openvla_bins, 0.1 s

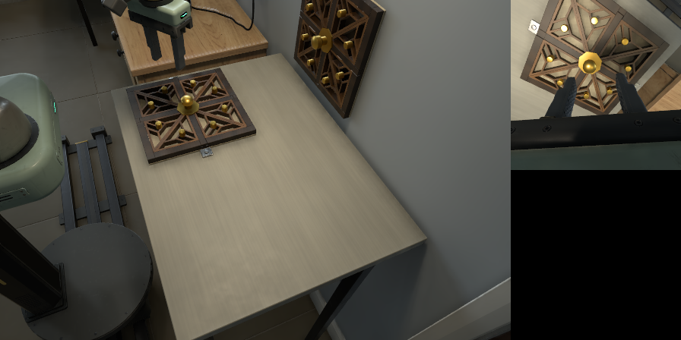R -177 -227 705, -3 61 79, -87 -41 28, 50. Camera 1403, 4 -62 -79

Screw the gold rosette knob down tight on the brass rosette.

done
